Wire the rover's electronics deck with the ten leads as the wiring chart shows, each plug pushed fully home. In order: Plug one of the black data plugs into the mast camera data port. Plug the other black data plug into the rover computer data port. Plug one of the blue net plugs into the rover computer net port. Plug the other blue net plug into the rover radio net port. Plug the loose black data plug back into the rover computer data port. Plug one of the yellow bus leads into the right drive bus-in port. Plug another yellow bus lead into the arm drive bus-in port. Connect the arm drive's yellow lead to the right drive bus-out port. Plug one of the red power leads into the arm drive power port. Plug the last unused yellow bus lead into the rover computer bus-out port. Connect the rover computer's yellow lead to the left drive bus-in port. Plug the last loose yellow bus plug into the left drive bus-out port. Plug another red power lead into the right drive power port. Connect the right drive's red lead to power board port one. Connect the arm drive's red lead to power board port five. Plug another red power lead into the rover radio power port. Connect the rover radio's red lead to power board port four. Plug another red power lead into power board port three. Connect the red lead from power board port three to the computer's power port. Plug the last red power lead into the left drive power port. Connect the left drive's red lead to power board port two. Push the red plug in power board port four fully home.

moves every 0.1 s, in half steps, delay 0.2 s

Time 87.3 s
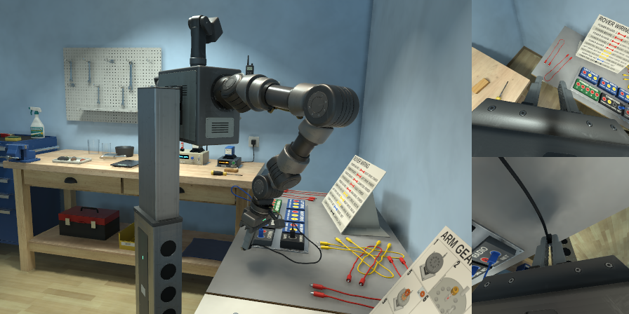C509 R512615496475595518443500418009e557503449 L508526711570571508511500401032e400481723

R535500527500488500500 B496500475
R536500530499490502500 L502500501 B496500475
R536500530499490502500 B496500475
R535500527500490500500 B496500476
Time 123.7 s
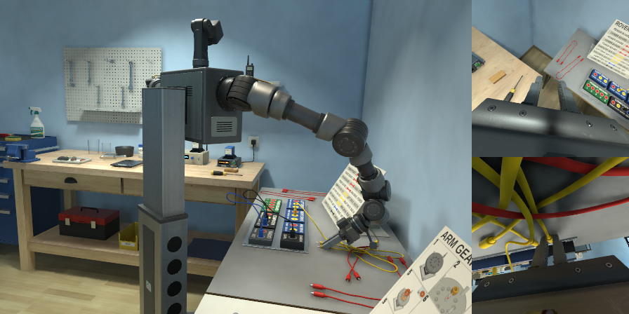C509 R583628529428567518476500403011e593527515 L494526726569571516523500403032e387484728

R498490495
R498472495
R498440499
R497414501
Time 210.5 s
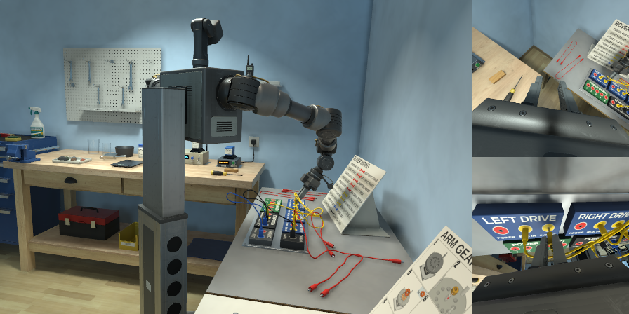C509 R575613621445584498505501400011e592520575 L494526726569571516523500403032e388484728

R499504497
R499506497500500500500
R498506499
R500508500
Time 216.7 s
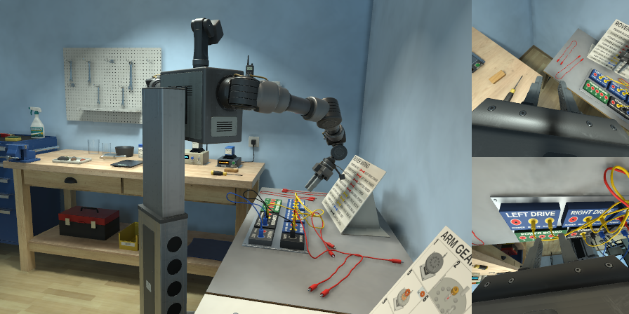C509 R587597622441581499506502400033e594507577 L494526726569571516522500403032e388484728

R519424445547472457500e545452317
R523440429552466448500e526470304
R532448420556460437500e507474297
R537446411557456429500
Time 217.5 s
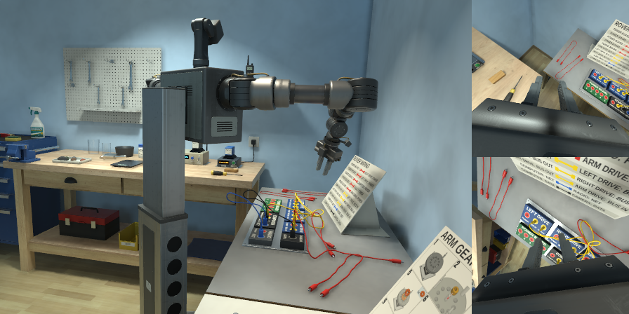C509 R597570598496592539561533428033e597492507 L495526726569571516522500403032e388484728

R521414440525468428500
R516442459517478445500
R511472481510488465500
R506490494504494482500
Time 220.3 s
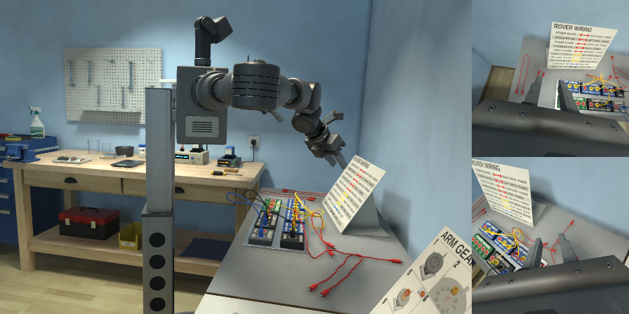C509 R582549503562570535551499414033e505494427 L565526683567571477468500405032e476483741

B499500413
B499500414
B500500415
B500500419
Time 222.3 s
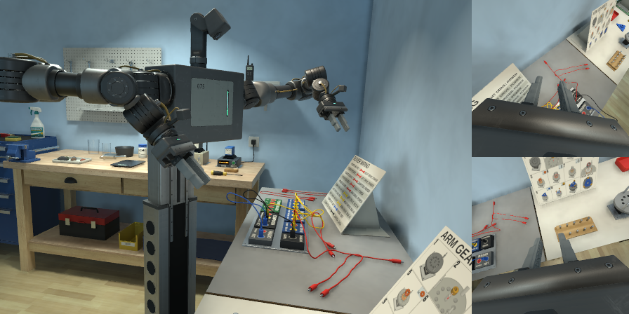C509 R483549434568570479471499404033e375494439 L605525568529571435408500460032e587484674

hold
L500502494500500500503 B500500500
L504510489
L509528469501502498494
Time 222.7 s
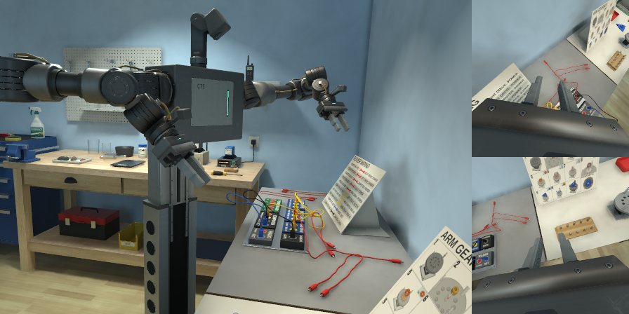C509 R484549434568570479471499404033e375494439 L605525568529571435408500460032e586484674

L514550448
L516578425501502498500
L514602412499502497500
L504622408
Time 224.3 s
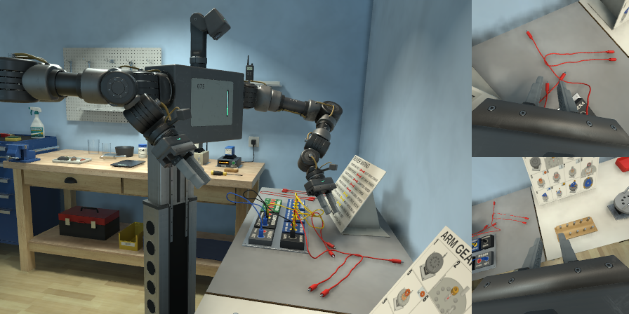C509 R484549434568570479471499404033e375494439 L590601535534576445415500448029e603516620

L497532501
L501512503
hold
hold
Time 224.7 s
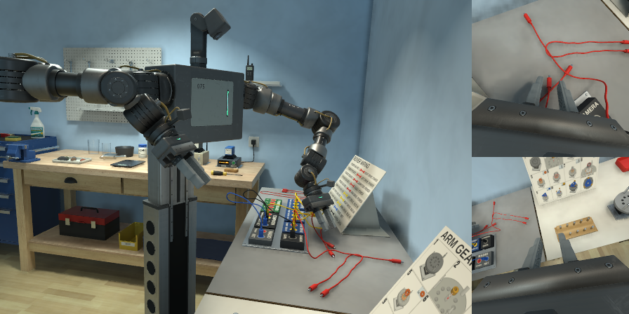C509 R483549434568570479471499404033e375494439 L589614535534577446415500447029e601525619

hold
hold
L501508490500490500493
L505518485500482500500
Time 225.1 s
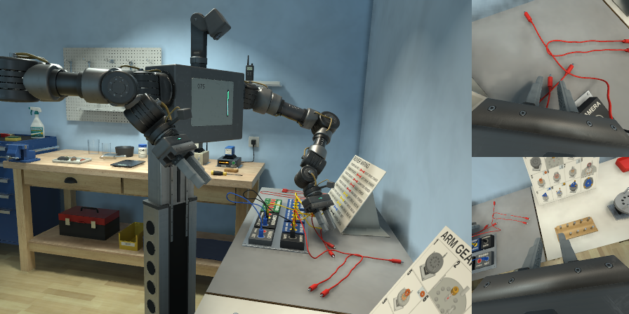C509 R484549434568570479471499404033e375494439 L590615535534576445415500447029e601525619

L506534483500480500500
L508544488500482500500
L503550492
L501546498500494500500
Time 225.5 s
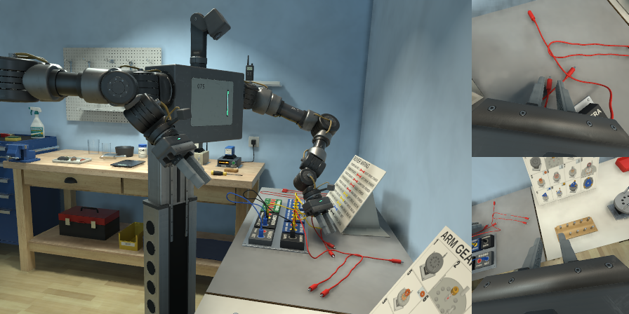C509 R483549434568570479471499404033e375494439 L590618533539577448420500440022e599528615

L499536502
L499524504
L500512500
hold
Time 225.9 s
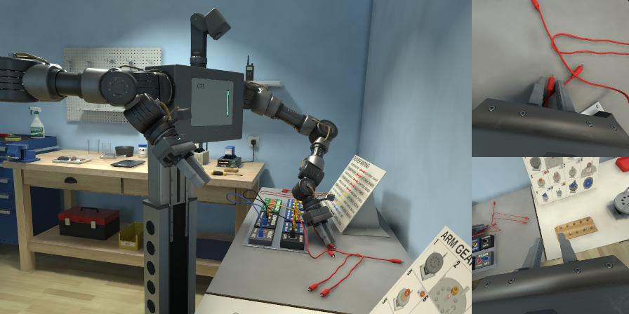C509 R484549434568570479471499404033e375494439 L591627532541577451423500436022e597534612

hold
hold
hold
hold
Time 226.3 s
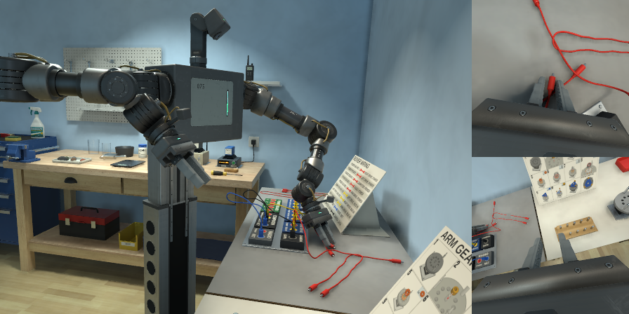C509 R483549434568570479471499404033e375494439 L591628532541576450423500436022e596535611

hold
hold
hold
hold
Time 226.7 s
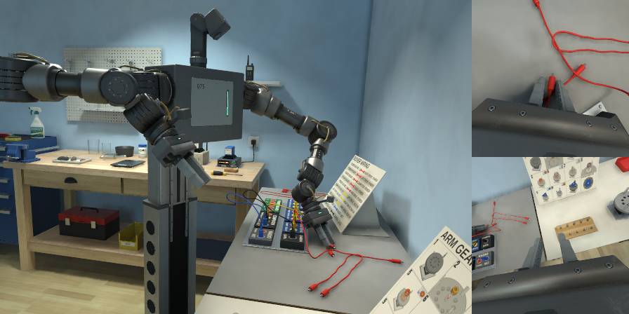C509 R483549434568570479471499404033e375494439 L591628532541576450423500436022e596535611

hold
hold
L500504500502500501478
hold
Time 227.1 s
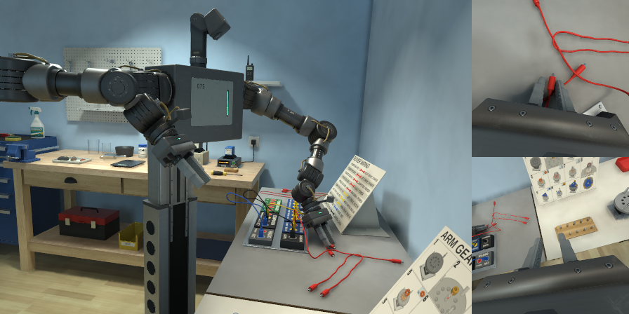C509 R483549434568570479471499404033e375494439 L591628532541576450423500436022e596535611

hold
hold
hold
L503496503
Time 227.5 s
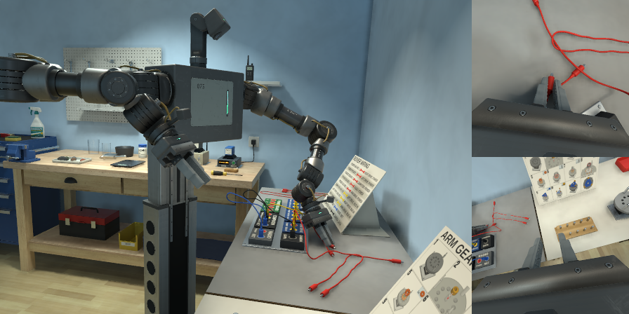C509 R483549434568570479471499404033e375494439 L590628532541577451423500436011e596535611

L501486503
L502460501
L499428497e519458511
L499412497e521450512
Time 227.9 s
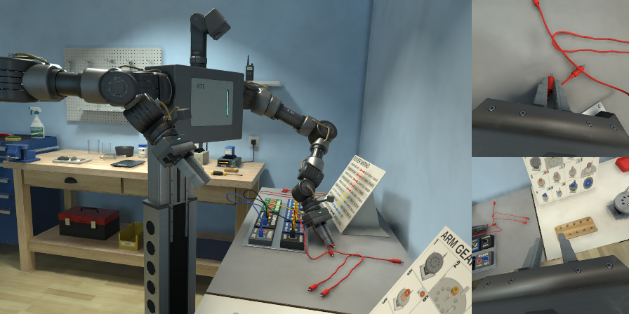C509 R483549434568570479471499404033e375494439 L591627532541577451423500436011e597534612

L497420501499498502500e518454510
L499414502498498506500e517450512
L502398507499496510500e519436511
L500376513496492518500e523416512
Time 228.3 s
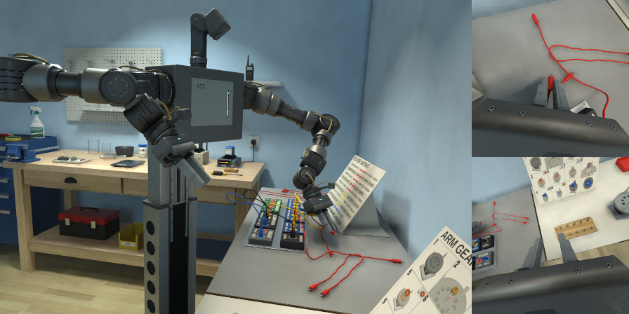C509 R483549434568570479471499404033e375494439 L590613532541577451423500436011e600526614

L492362523495486528500e524396515
L482364547493478544500e518388545
L472378573494470559500
L464402602496464573500
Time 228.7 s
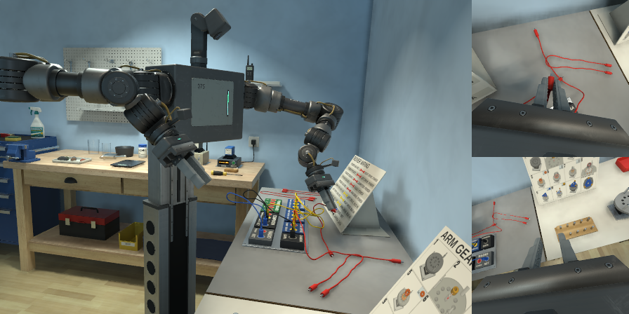C509 R484549434568570479471499404033e375494439 L590591534535579450427489433011e604512617

L456426626497458582500
L448454643499454587500
L442474647505454589500
L441494645511454591500
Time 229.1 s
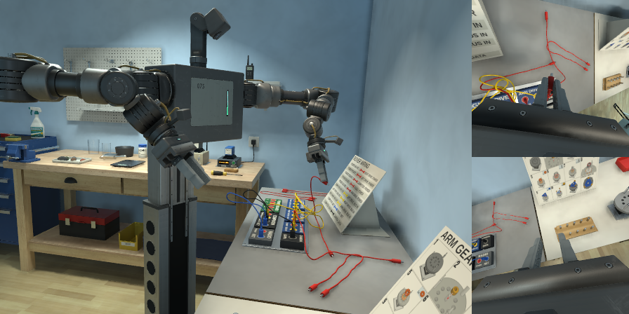C509 R483549434568570479471499404033e375494439 L584571551510587451455460420011e603496639

L446508642517454591500
L449526639522456588500
L451540640528456590500
L457562623530462585500
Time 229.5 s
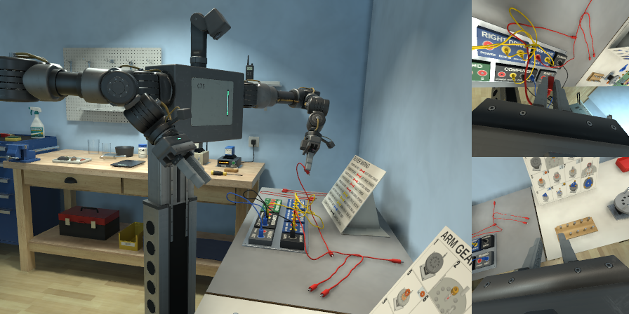C509 R483549435568570479471499404033e375494439 L573569579475585453508454412011e589496671

L464584596531468574500
L478612558526478554500
L491636526517486531500e546544440
L499644510508494513500e548554430
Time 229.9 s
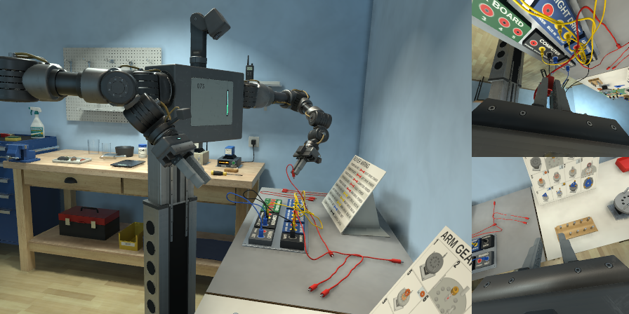C509 R483549435568570479471499404033e375494439 L565579602443570457548486413011e581498681

L501630504503498503500e538554435
L503600503e527546446
L511562500e518532462
L525532496
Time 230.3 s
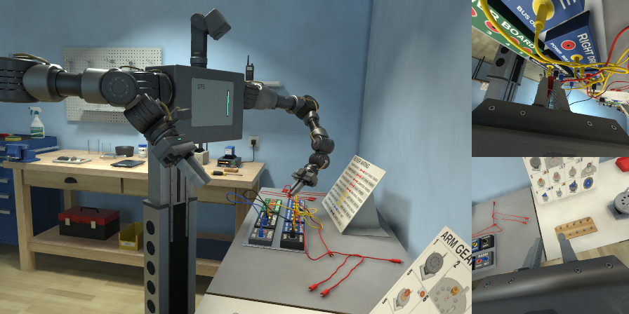C509 R484549434568570479471499404033e375494439 L564605605435564459554501416011e589508669

L536512494
L537502492
L528500493
L514500496
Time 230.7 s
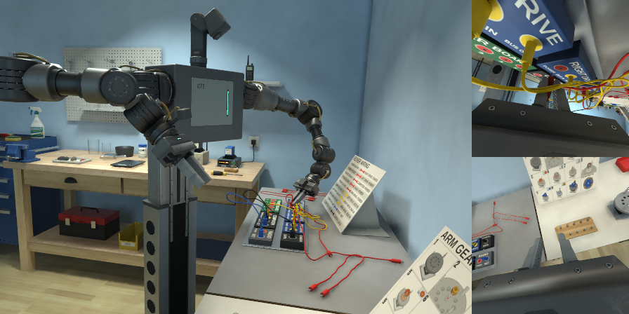C509 R483549434568570479471499404033e375494439 L567613605436564459554500416011e592512663

L506500500
hold
hold
hold
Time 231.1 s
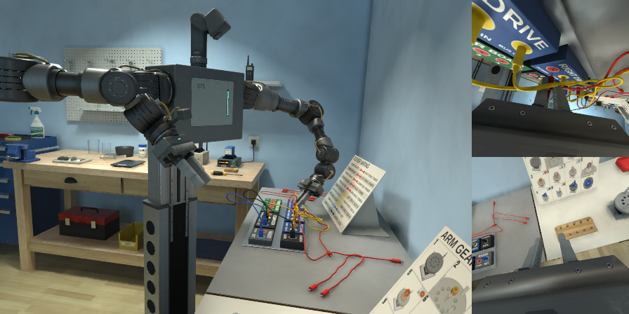C509 R484549434568570479471499404033e375494439 L571613604436564459554500416011e593513662

L501500498
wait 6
L500502500
L498502499
L497506501
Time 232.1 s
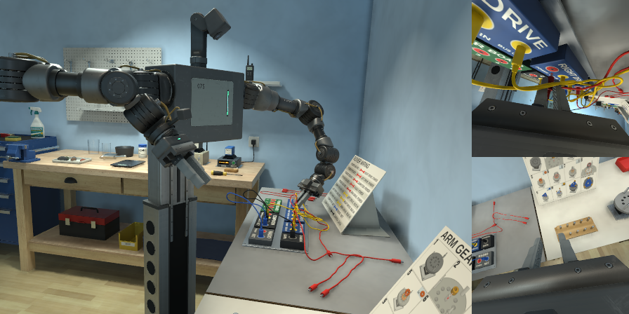C509 R484549434568570479471499404033e375494439 L571613604436565459554500416011e593513661

L497508501
L499512502
L500512500
L500512500
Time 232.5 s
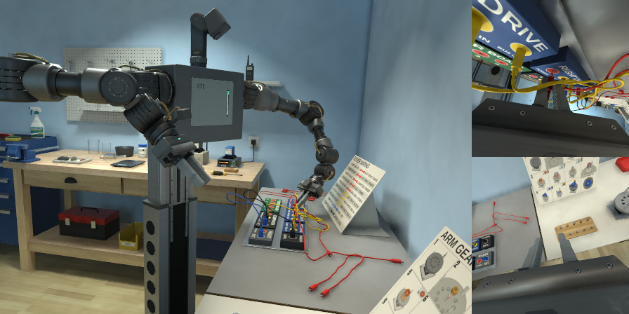C509 R483549434568570479471499404033e375494439 L571615604436565459554500416011e593513661

L500512500
L500514500
L499516502
L499520502
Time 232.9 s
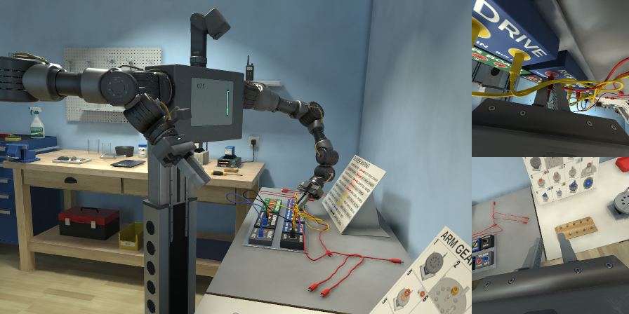C509 R483549434568570479471499404033e375494439 L571616604436564458554500416011e593514660

L499522502
L500520500
L500502500
hold
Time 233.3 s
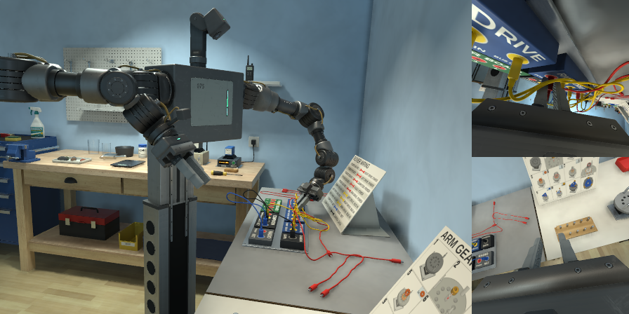C509 R483549434568570479471499404033e375494439 L571618604435563458554500416011e593516659

hold
hold
hold
hold
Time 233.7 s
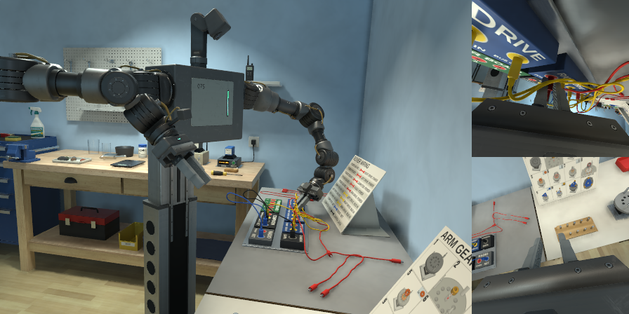C509 R484549434568570479471499404033e375494439 L571618604436564459554500416011e593515659

L499502502500498500521
hold
hold
hold
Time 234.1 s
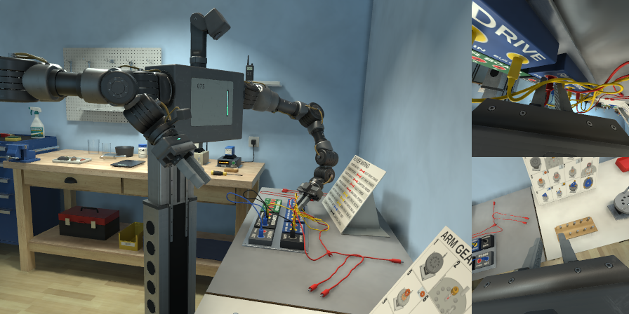C509 R483549434568570479471499404033e375494439 L571618604436564458555500416024e593515660

L503496503
L508488507
L524474517
L543456528
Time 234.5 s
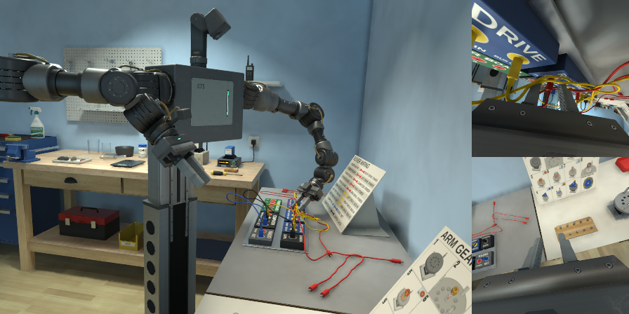C509 R483549434568570479471499404033e375494439 L571618604436564458555500416032e593515660

L560442534
L560438536
L548438527
L524432515
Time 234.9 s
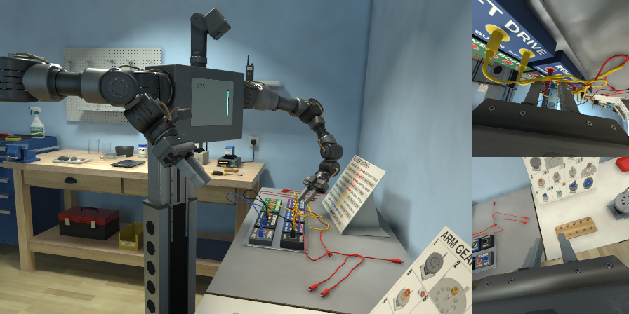C509 R484549434568570479471499404033e375494439 L579609609436565458555500417032e592511663

L508430503502502501500
L498438499
L496456499
L497478501
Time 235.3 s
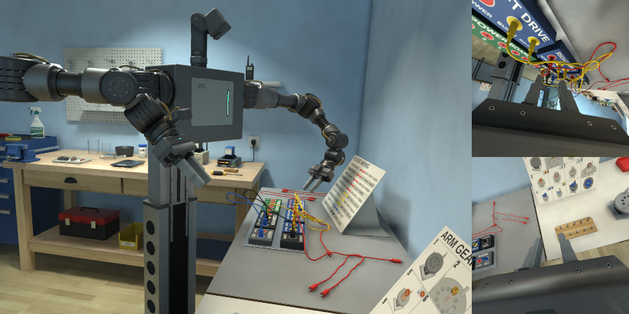C509 R484549434568570479471499404033e375494439 L584596612436565458555500416032e591504668

hold
hold
hold
hold
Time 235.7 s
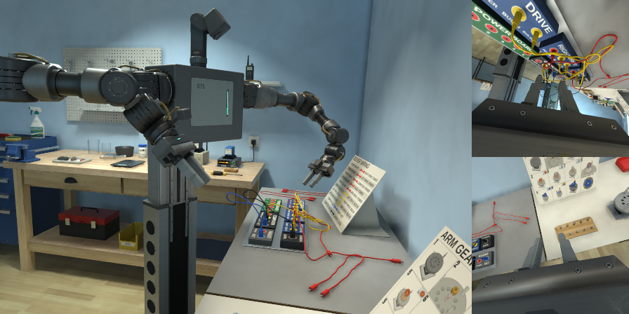C509 R483549434568570479471499404033e375494439 L584592612436565459555501416032e590502670

B500500506
B500500518
L500500500 B500500533
R503500503 L501500503 B500500547
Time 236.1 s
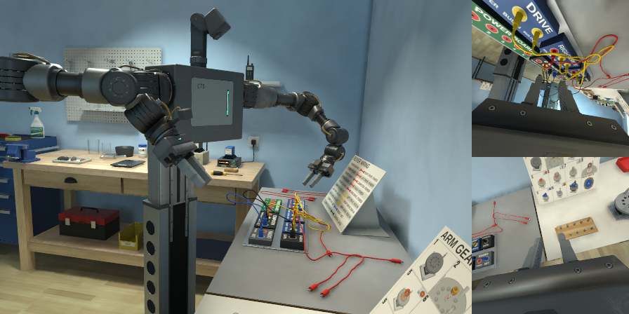C509 R485549435568570480472499404033e376494439 L583592613436565458555501417032e589502670

R505500504 L501500504 B500500559
B500500568
B500500573
R500500500 L499500502 B500500575
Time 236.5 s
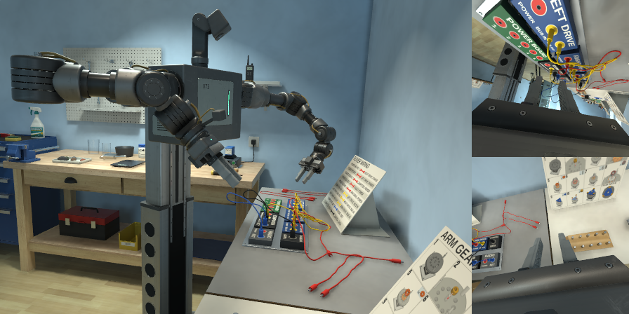C509 R506549441570570490487499401033e394494430 L577592632443565449567501426032e577502687

B500500574
B500500571
B500500563
B500500552
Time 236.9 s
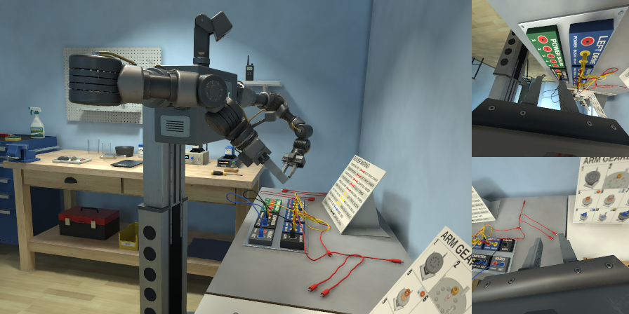C509 R535549455571570505508499400033e428494420 L563592657455565438581501442032e551502711

L501500498 B500500539
R497500497 B500500525
L501498496 B500500511
R498500495 L501498496
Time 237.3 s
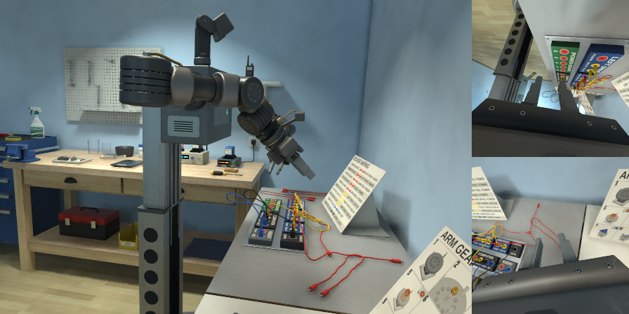C509 R552549468569570515522499402033e454494418 L551592672464565432589501454032e529502724

hold
L501500498
hold
hold
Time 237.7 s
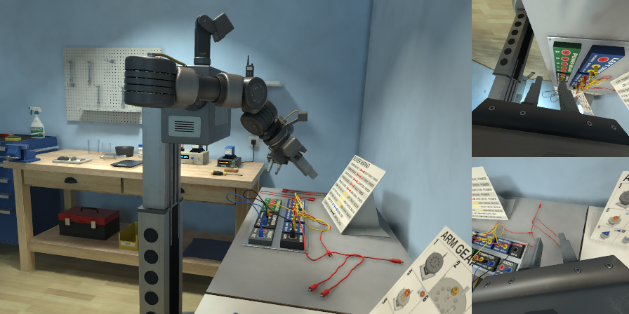C509 R553549468569570516523499403033e457494418 L551592672465565432589501455032e527502725

hold
hold
L501494498500500500497
L501486498500500500507
L499464496502498501500
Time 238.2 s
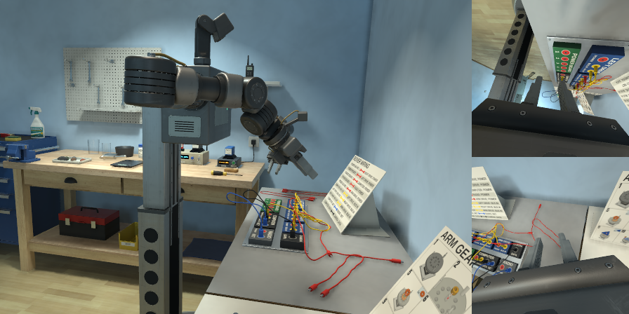C509 R553549468569570516523499403033e456494418 L551592672465565432589501455032e527502725

L500440487503496499500
L508420454504494499500
L516418417507492498500
L525428386509490499500
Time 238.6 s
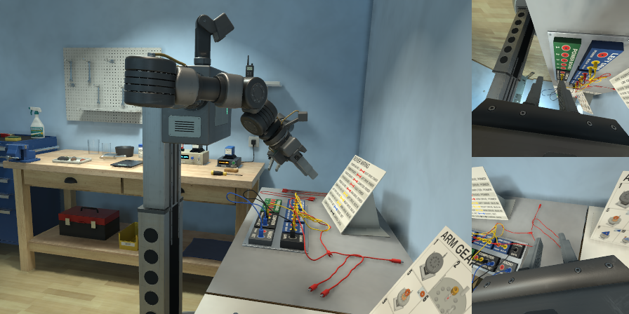C509 R553549468569570516523499403033e456494418 L551586671466566433590501456029e524500727

L531442369511488500500
L534456361509488499500
L532468359507488498500e575494461
L531478358507488498500e589492446
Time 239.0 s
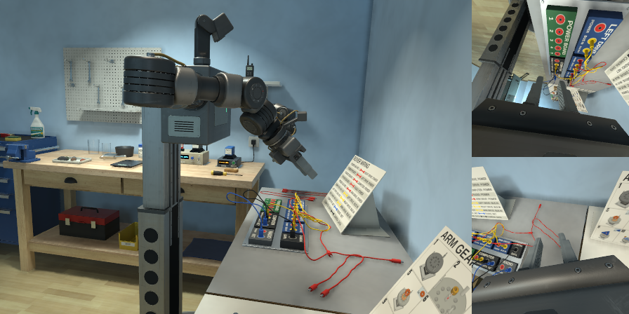C509 R552549468569570516523499403033e456494418 L555572652471570435592503462029e525497727

L528484359507488498500
L528486353507488498500
L527488349507488498500
L531490350507488498500e606496391
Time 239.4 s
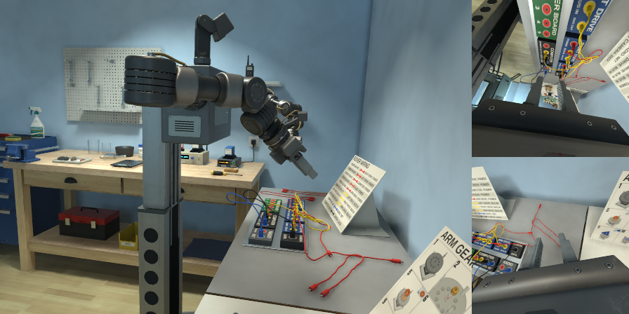C509 R553549468569570516523499403033e456494418 L561567626477574437595504469029e541496717

L533496351507488498500
L533500351505488498500
L532506348505488498500
L531510350505488498500e573506352
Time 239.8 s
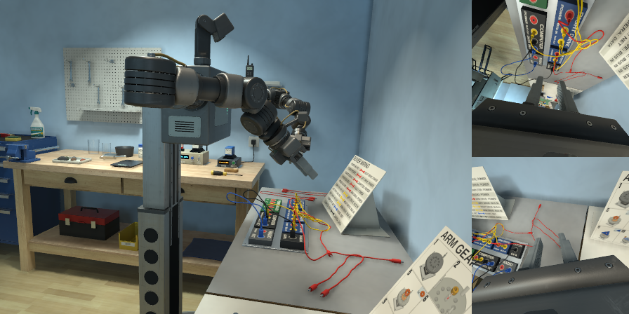C509 R553549468569570516523499403033e456494418 L567565598482577439597504476029e561496698

L531516350507486498500e560502345
L530522354508486496500
L528528353506486496500
L530532354506488496500
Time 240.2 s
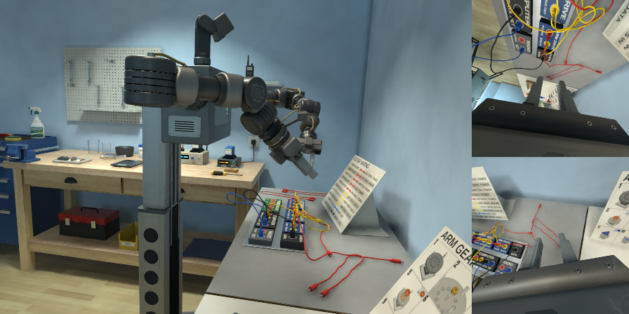C509 R553549468569570516523499403033e456494418 L574567566488580441599504486029e577497663

L531538356506486496500
L532550359506486496500e495526346
L531566369506486496500e483536350
L526590390506486496500e473548372
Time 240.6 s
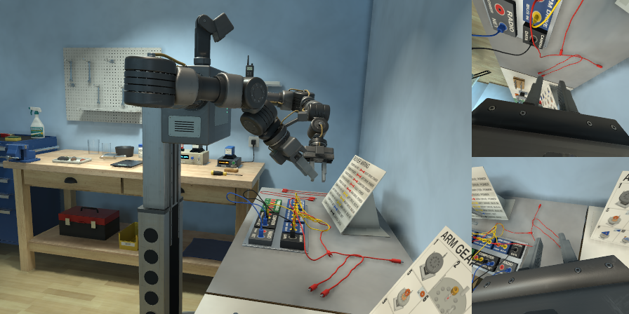C509 R553549468569570516523499403033e456494418 L579572542493582444600503493029e579500642

L520608418506488496500
L513620451503490497500
L506620477
L504612495
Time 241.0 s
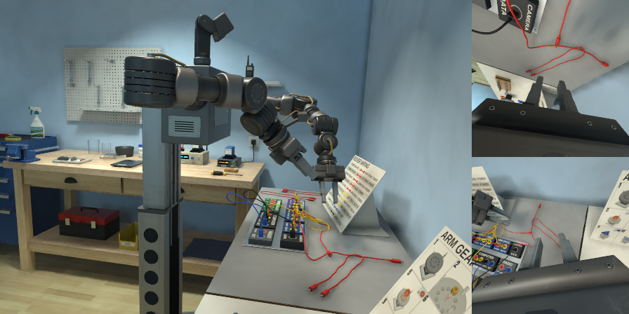C509 R553550468569570516523499403033e456494418 L584587520500584447600501501029e575509616

L502594501
L502566501501498496500
L500538500
hold
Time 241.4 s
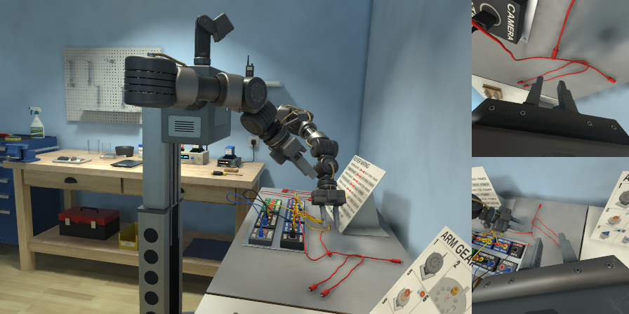C509 R553549468569570516523499403033e456494418 L585608517501585447600501504029e570523609

L499506502500500500500
hold
hold
hold
